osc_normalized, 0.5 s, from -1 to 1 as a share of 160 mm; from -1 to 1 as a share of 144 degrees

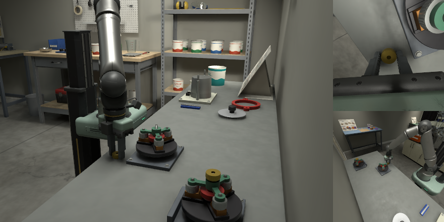R 280 -409 866, 0 0 -100, 94 -34 0, 33. Base. Camera 697 -1136 1271, -31 90 -30, 94 33 0

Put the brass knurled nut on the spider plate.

[0.004, 0.003, 0.082, 0.000, -0.001, 0.004, 1.00, 0.000, 0.000, 0.000]
